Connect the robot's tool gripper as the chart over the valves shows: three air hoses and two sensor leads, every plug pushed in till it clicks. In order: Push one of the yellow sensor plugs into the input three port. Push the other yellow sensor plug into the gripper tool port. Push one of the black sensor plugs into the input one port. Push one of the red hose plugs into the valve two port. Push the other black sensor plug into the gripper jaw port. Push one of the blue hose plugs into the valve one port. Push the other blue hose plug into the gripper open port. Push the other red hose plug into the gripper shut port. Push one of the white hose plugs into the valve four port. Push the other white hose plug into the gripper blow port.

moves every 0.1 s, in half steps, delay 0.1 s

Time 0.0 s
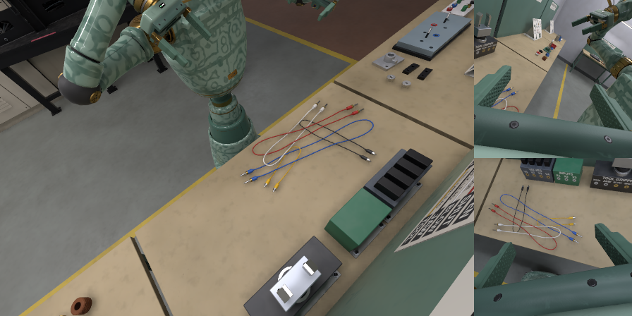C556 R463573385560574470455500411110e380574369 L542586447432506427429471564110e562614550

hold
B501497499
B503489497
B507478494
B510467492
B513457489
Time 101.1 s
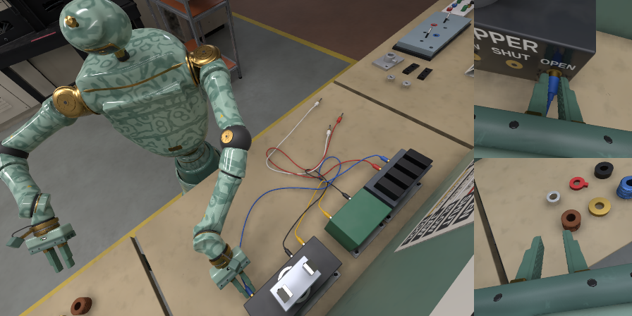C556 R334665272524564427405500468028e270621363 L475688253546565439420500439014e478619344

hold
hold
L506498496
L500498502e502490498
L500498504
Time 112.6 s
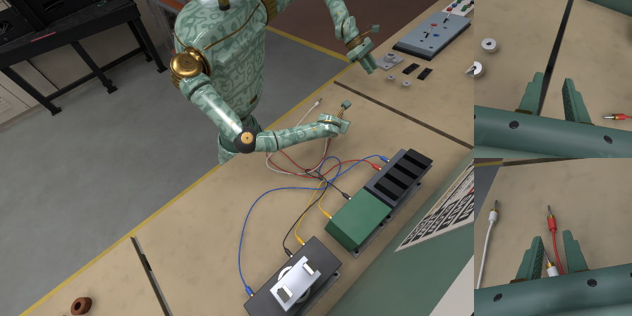C556 R579687410546562564581500442028e484643363 L624664453553564444428500431028e579603550

R524534541500498498500
R522536539
R519534531
R513530521498500500500
R507522512
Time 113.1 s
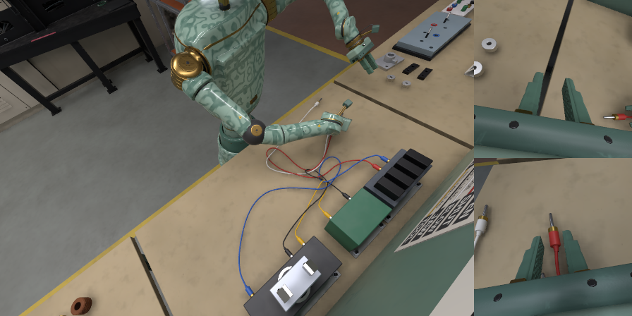C556 R585696420545561565582500443028e491646374 L624664453553564444428500431028e579603550

R504512506
hold
hold
hold
R498500500500500500472
hold
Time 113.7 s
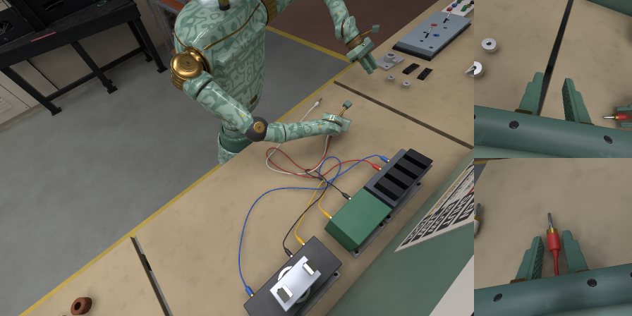C556 R587699422545562564582500443028e492647377 L624664453553564444428500431028e579603550

hold
hold
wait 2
R502476500500506500500
R502452496500514500500
R497432488498520500500
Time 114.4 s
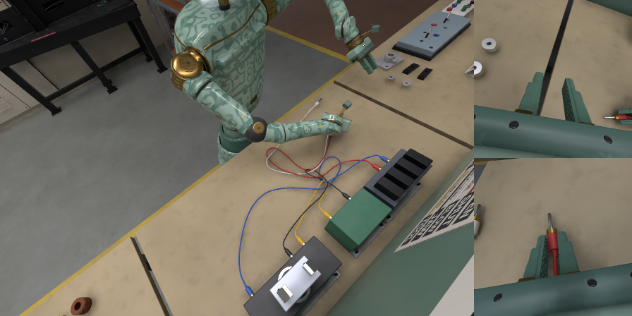C556 R587697422546562564581500441014e492647375 L624664453553564444428500431028e579603550

R485428475500526500500
R466440454500530500500
R449460434500532500500
R438480419502530500500
R436496415502526502500e412508452
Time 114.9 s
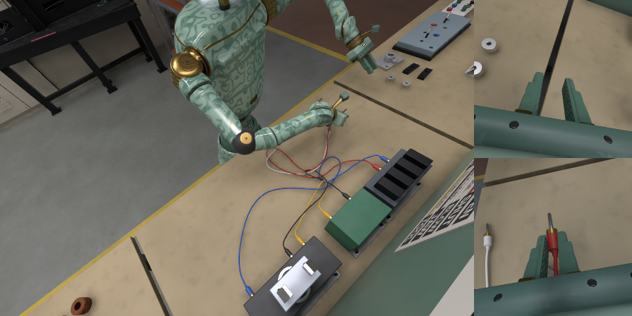C556 R580682412561562549564499423014e479641358 L624664453553564444427500431028e579603550

R434502415500526502500
R434502413500526500500
R434502413500526500500
R432504413500526502500
R432502413500528502500
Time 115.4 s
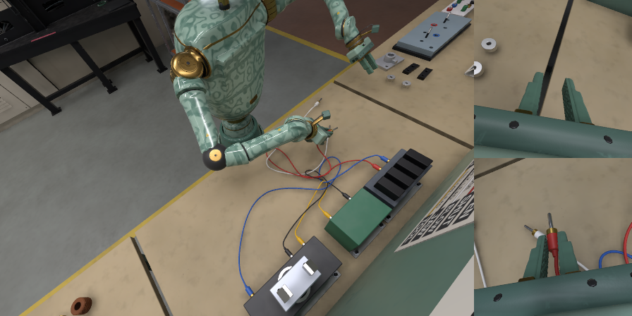C556 R564681391570562535545499411014e455642347 L624664453553564444427500431028e579603550

R432502415500528500500
R432502415500526500500
R432502413500526500500
R432502413500526500500
R432500415500526500500
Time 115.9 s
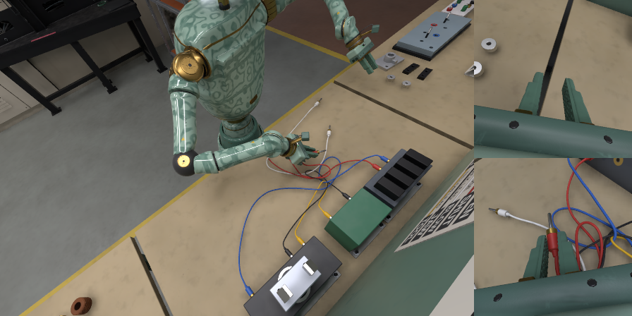C556 R544681366577562515519500402014e431639344 L624664453553564444427500431028e579603550

R432500415500528500500e430464499
R432500415500528500500
R430500413500526500500
R430500413500526500500
R430500413500526500500
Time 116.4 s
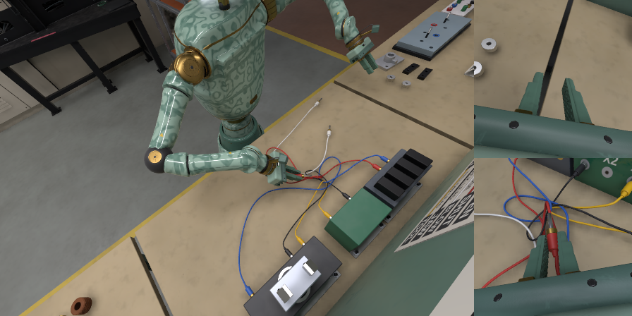C556 R525681342578562495494500400014e412629344 L624664453553564444427500431028e579603550

R432498415498528500500
R432498415498528500500
R430498415500526500500
R428498413500526500500
R428500415498526500500
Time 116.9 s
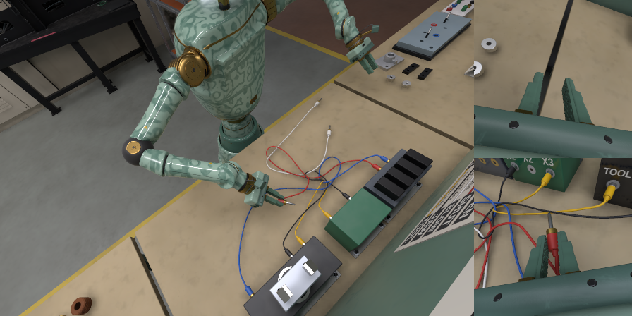C556 R506681319575562476469500405014e400619346 L624664453553564444427500431028e579603550

R428500415498528500500
R430498413500528500500
R430498413500528500500
R430500413498528500500
R440506413500530500500
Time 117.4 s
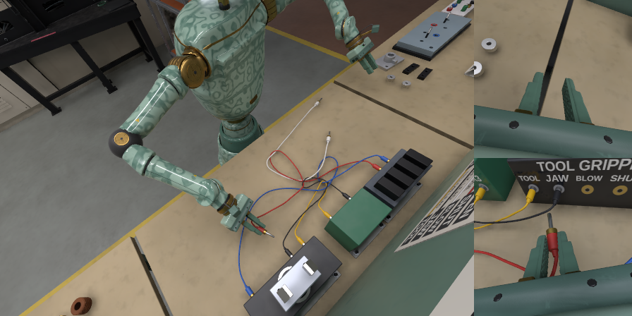C556 R487682296566562458447500415014e395611348 L624664453553564444427500431028e579603550

R456512414500532500500
R479518425500530500500
R499520442500528500500e528548491
R508518460500522500500
R511512474498514500500
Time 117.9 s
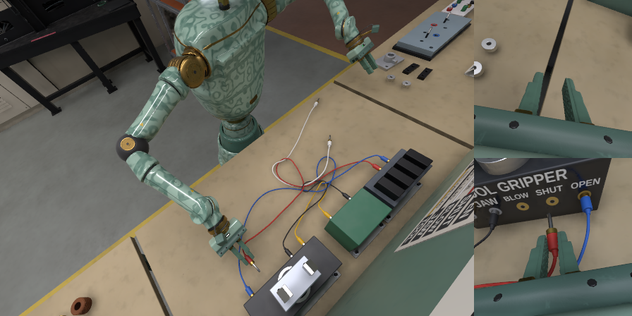C556 R478686275553562442426501433014e399618347 L624664453553564444428500431028e579603550

R507508486500508500500
hold
hold
hold
hold
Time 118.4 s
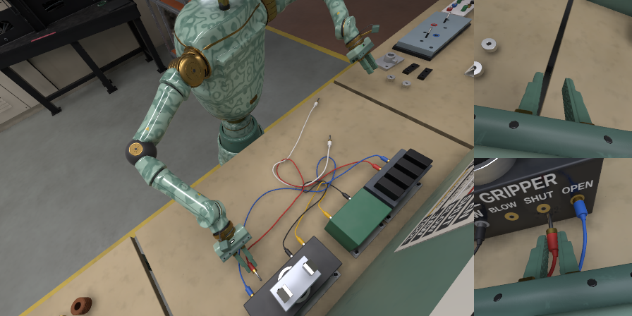C556 R479688271549562438421501439014e402622346 L624664453553564444428500431028e579603550

hold
R502498502
hold
hold
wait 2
R506504500
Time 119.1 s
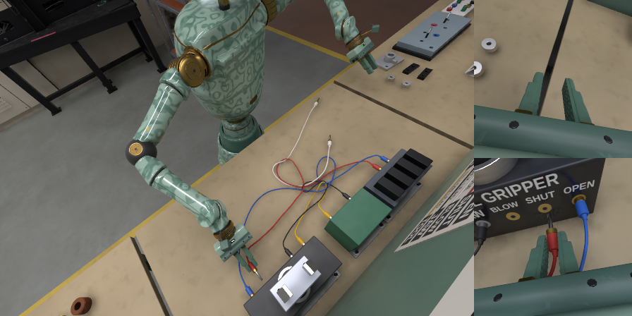C556 R480688271549562439421501438014e402622346 L624664453553564444428500431028e579603550

R512508501500498502500
R510504498
R506500496
R504500494
R506500490
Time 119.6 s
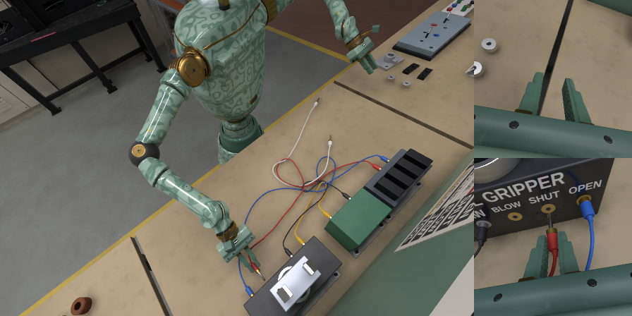C556 R482689271549563439422500438014e404624346 L624664453553564444428500431028e579603550

R509500488
R511498486
R513498485
R513500485
R513500485
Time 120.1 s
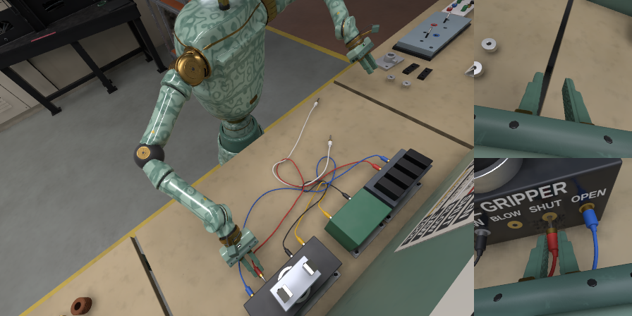C556 R484689267549562439422500438014e407627345 L624664453553564444428500431028e579603550

R515500481
R515500483
R515500481
R517500477498500498500
R519500475
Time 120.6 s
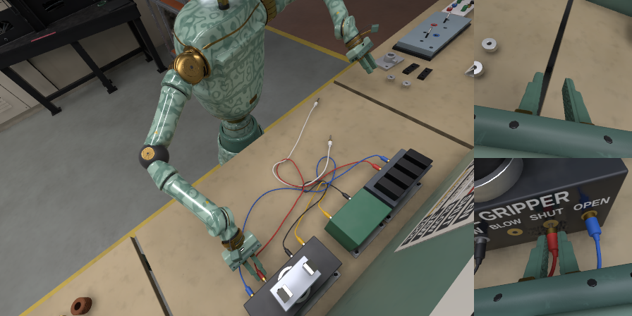C556 R486689265548563439422500438014e411628344 L624664454553564444427500431028e579603550

R515498481
R511498488
hold
hold
R504498496
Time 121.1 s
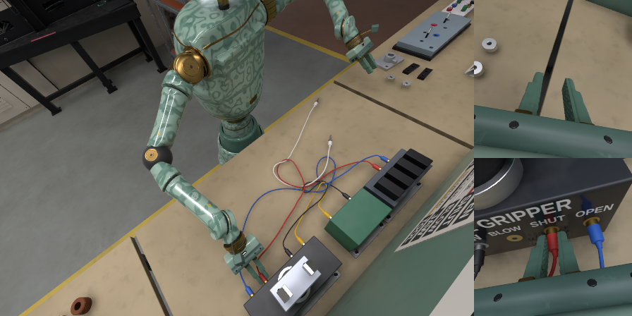C556 R488689263548563439422500438014e413629343 L624664454553564444427500431028e579603550

R500498502
R500498504
hold
hold
hold
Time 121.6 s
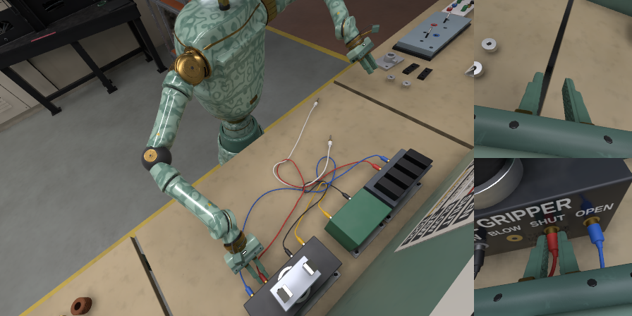C556 R488689263548563439422500438014e412629344 L624664453553564444428500431028e579603550

R500498502500500498514
hold
hold
hold
R496492508500494500500
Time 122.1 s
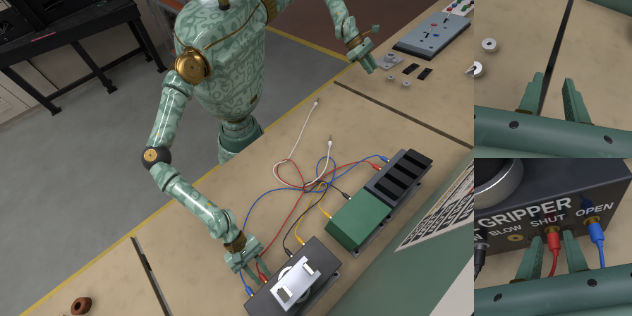C556 R488689263549562439422500438028e412629344 L624664453553564444428500431028e579603550

R487478521500488500500
R484464537500482500500
R490460552500474500500
R503466560500468500500
R521474567500464500500
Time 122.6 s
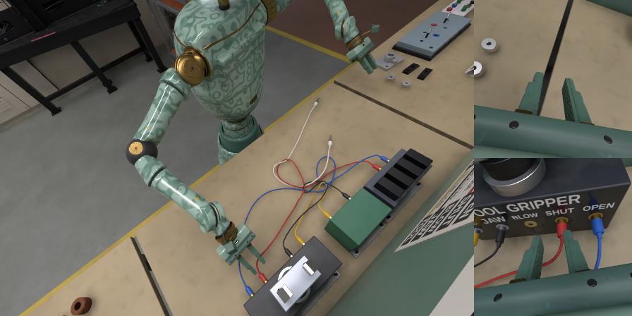C556 R485682272558562447432500426028e404620345 L624664453553564444427500431028e579603550

R541482572500462500500
R555490575500462500500
R563496575500460500500
R567498575500460500500
R567498575502462500500
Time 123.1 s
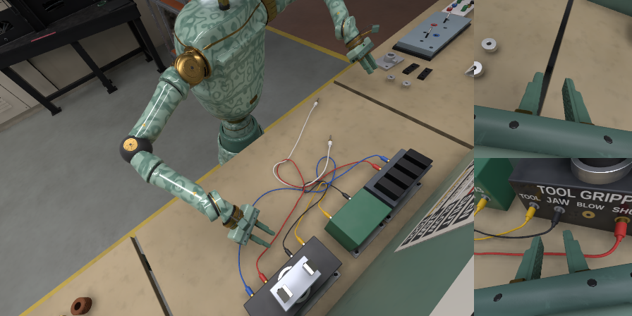C556 R496679289571563467458500409028e402617345 L624664453553564444428500431028e579603550

R563498575502464500500e524516491
R563498575500462500500
R561498573500462500500
R559500573500462500500
R559498573500464500500
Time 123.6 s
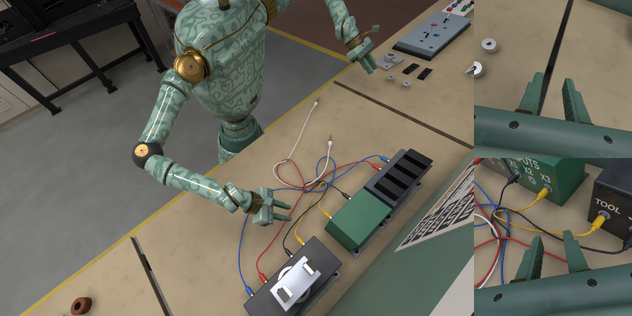C556 R514679311578563496495500400028e408622343 L624664453553564444428500431028e579603550

R559498573502464500500
R559498573500464500500
R559498573500462500500
R557498573500462500500
R557498573500464500500
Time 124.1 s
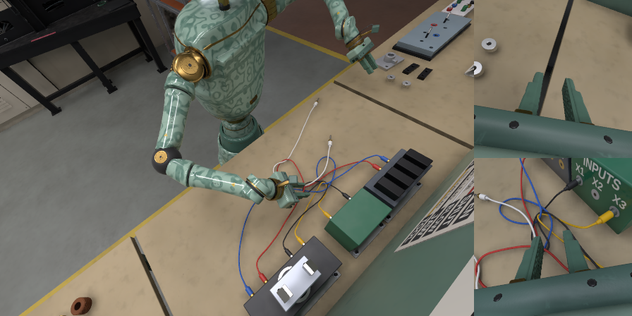C556 R531678330574563523530500405028e421629341 L624664453553564444428500431028e579603550

R557498573500464500500
R555498573500464500500
R555498571500464500500
R555498571500464500500
R553498571500464500500
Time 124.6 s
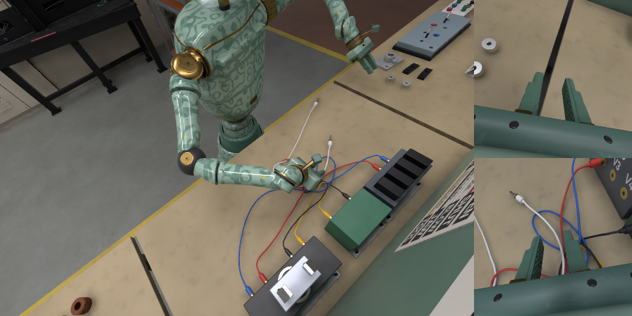C556 R546678350562563547560500420028e440634341 L624664453553564445428500431028e579603550

R551500570500464500500
R551500568500464500500
R547504564500464500500
R541512560498464500500
R532518552498468500500
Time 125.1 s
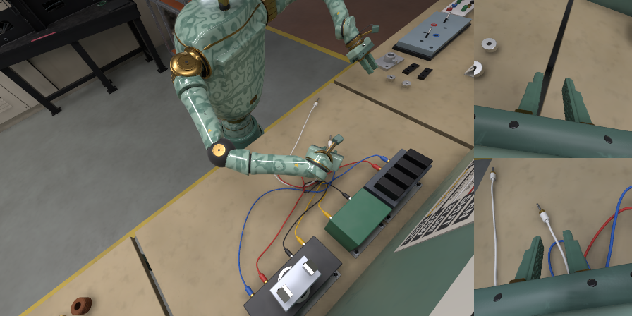C556 R560680368542563565584500446028e464634346 L624664453553564445428500431028e579603550

R520522539500472500500
R511522529500476500500
R507520520498482500500
R503514512498490500500
R500506506500496500500
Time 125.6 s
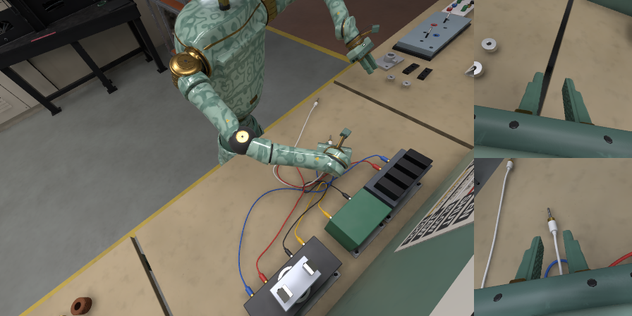C556 R564685377526564573594500466028e481633355 L624664453553564444428500431028e579603550

hold
hold
R503510512500498500500
R509522526500496500500
R510532539500494500500
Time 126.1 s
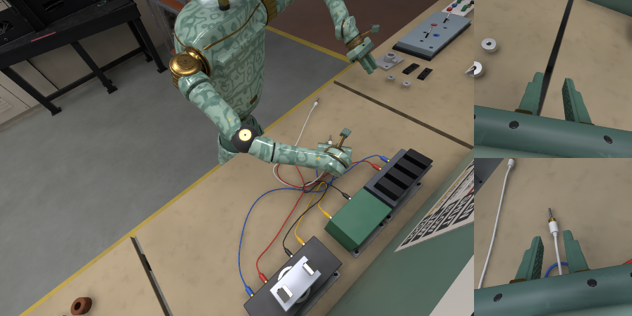C556 R565687379524563573595500468028e483633357 L624664453553564444428500431028e579603550

R512536541498494500500
R510538537
R509536530500498498500
R505530522
R503520514
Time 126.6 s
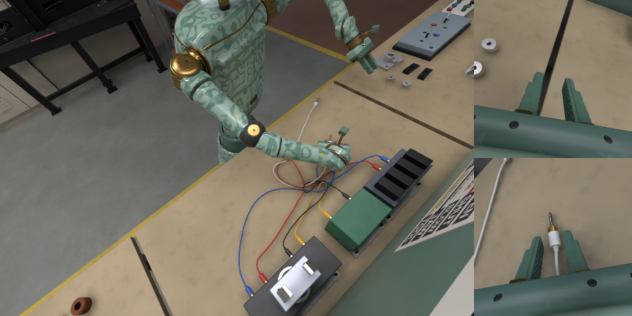C556 R568697388522563574596500472028e489638364 L624664453553564444428500431028e579603550

R502510506
R500504502
hold
R500500500500500500472
hold
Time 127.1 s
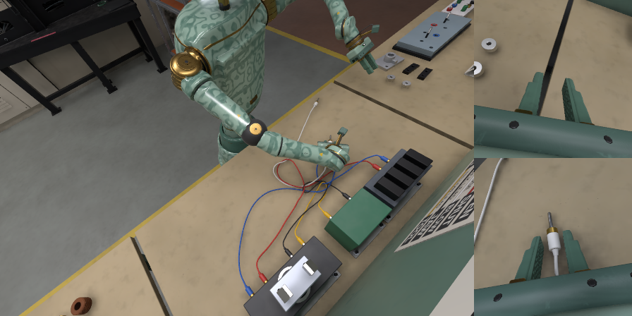C556 R568699389522563574596500472028e490639367 L624664453553564444428500431028e579603550

hold
R498498500
hold
hold
hold
R500498500e506490500
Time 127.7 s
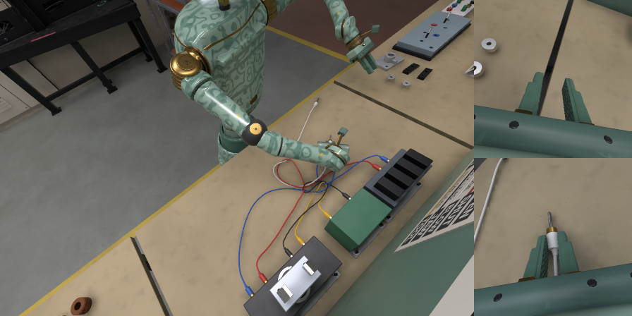C556 R568699389522563574596500472014e490639367 L624664453553564444428500431028e579603550

Re508482498
R502498500498500500500e508478494
Re508478492
R500496500e508478494
R500496500e508478496
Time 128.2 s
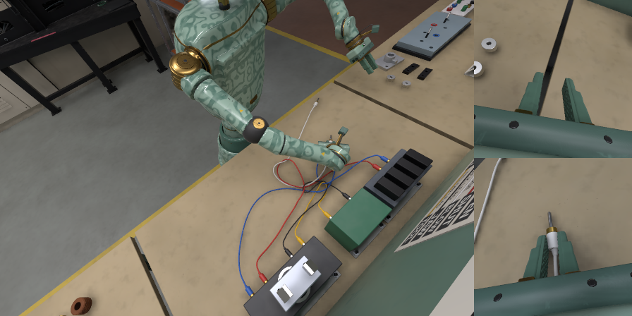C556 R568700389522564574596500472014e492635366 L624664453553564444428500431028e579603550

Re512478499
R500498500e512478501
Re512478503
R502498500500500498500e514480505
R502496500e512480505
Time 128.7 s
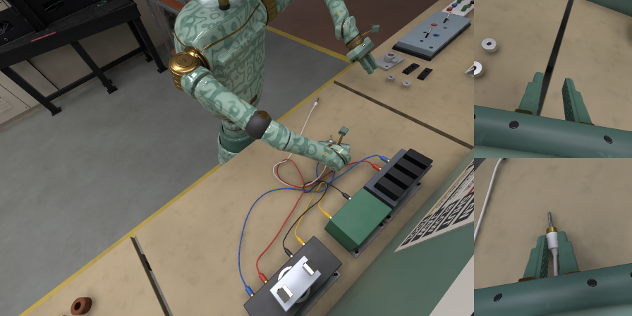C556 R568699389521564574596500472014e495629366 L624664453553564444428500431028e579603550

R502480500500506500500e497466482
R500458500500512500500e478452455
R500446496500520500500e461448442
R502444490500528500500
R503452486502532500500
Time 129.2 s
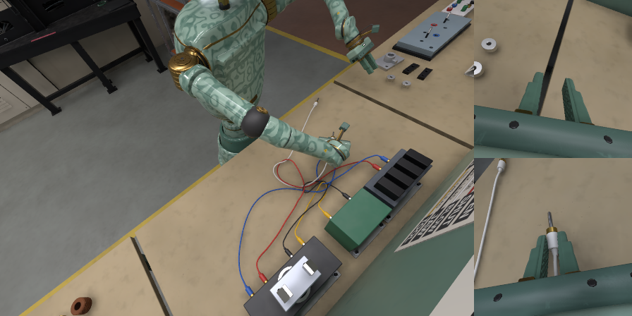C556 R568692389528564571593500463014e492618358 L624664453553564444428500431028e579603550

R503464482502536500500
R503476480502538500500
R501482478500538500500
R501488476500538500500
R501490476500536500500
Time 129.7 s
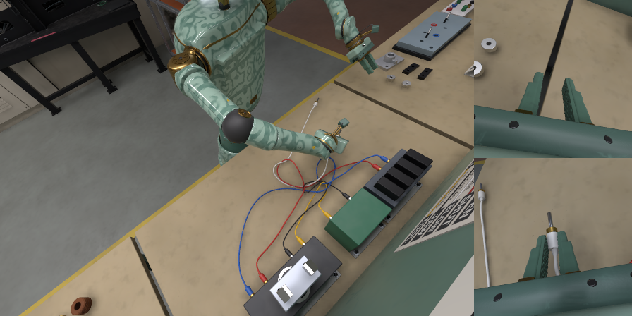C556 R569684384551564558576500434014e481608348 L624664453553564444427500431028e579603550

R499492476500536500500
R499494476500538500500
R499496476500538500500
R499498474500538500500
R499498474500538500500
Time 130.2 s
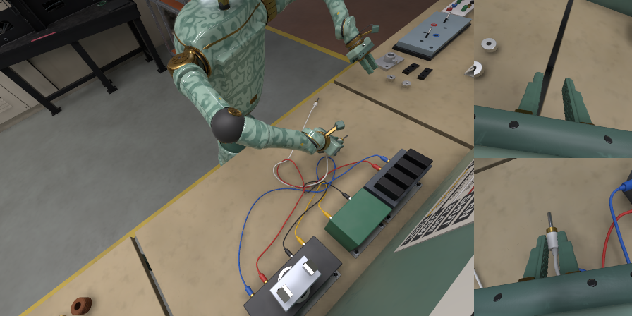C556 R570682378566564540551500414014e476603345 L624664453553564444427500431028e579603550

R499500474500536500500
R497500474500536500500e504486502
R497500474500538500500e504492502
R495502474500538502500
R497500474500538500500
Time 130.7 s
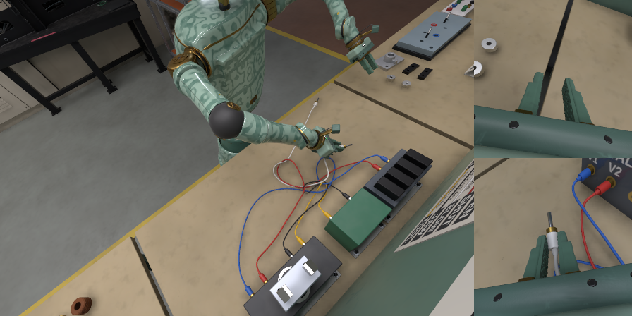C556 R569682371576563514518501402014e476598345 L624664453553564444427500431028e579603550

R497500472498538500500e502514500
R497502472500538500500e498524498
R495504470500538500500e498530498
R495504470500538500500e498538498
R495504470500538500500e500536500
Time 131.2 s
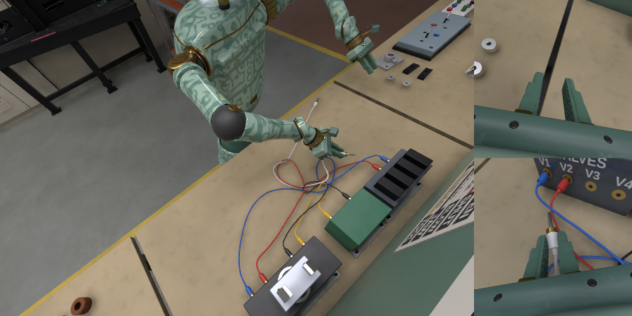C556 R569682362575564484479500402014e476602345 L624664453553564444428500431028e579603550

R497504470500538500500
R499504470500538500500
R499506468500538500500
R501508468500538500500
R502510466500538500500
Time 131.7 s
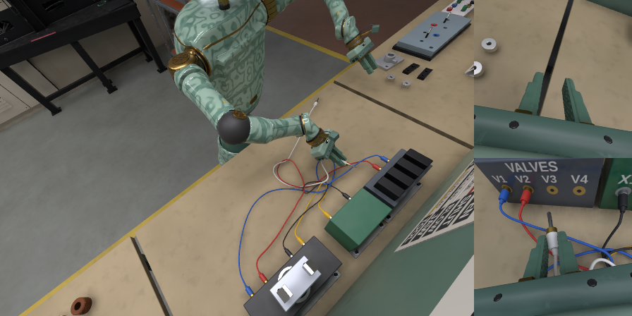C556 R568684354565564459446501416014e479608347 L624664453553564444428500431028e579603550

R505512468500534500500
R507512470500528500500
R509512474500522500500
R509510478500516500500
R505506488500510500500
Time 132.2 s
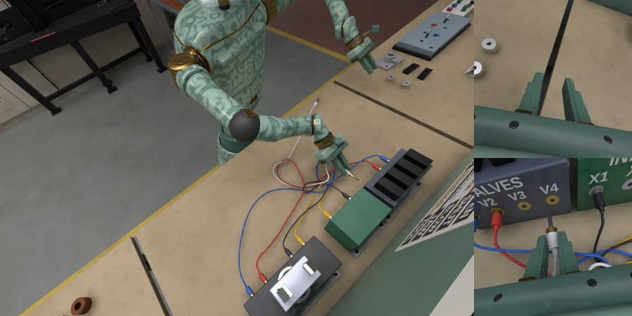C556 R570687345550564442424500435014e486613352 L624664453553564444428500431028e579603550

hold
R500498500
hold
R500500500
R502500494498498500500
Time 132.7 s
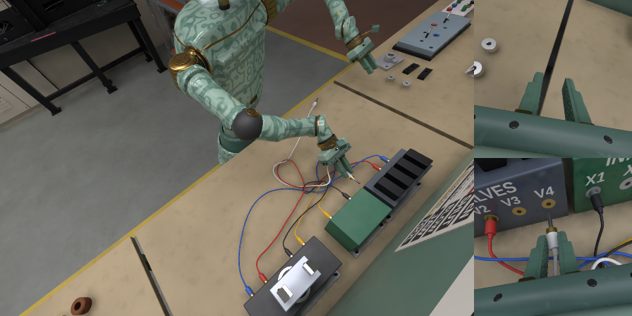C556 R571688343548564439421500439014e487615354 L624664453553564444428500431028e579603550

R505502486496498498500
R507502484496498498500
R509500486498498498500
R509498488
R509498488
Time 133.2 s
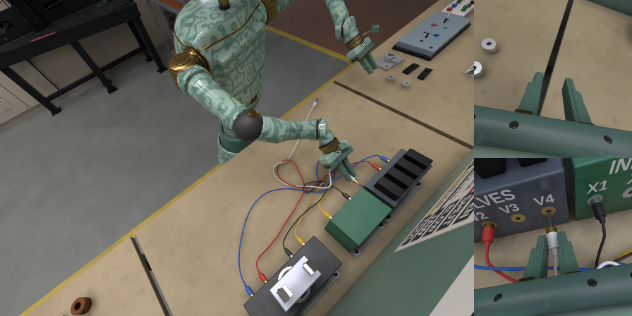C556 R573689340549562439422500437014e488615354 L624664453553564444428500431028e579603550

R511498484
R513498485
R513498485
R515498481
R515498481
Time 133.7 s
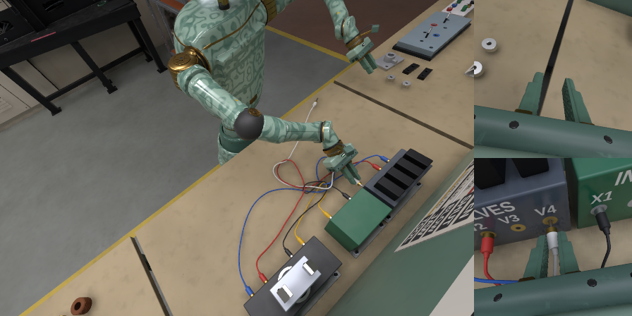C556 R576689336549562439422500438014e489616355 L624664453553564444428500431028e579603550

R515498479
R519498475
R517498477
R511498486
hold
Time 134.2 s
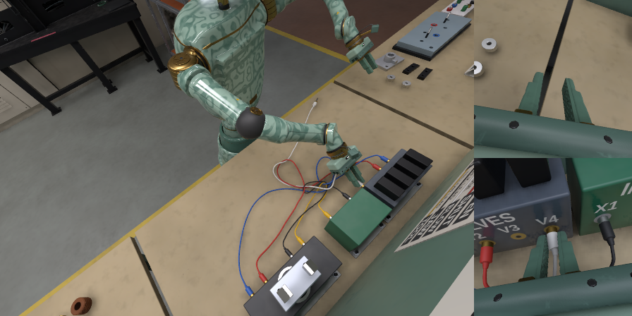C556 R578689334548563439422500437014e490617356 L624664454553564444427500431028e579603550

hold
R504498494
R500498500
R498498502
hold
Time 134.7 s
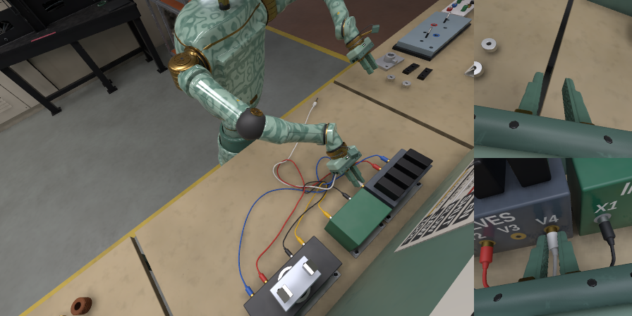C556 R578689334549562439422500437014e490617356 L624664453553564444428500431028e579603550

hold
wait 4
R498498504
hold
hold
R496498504500500500514
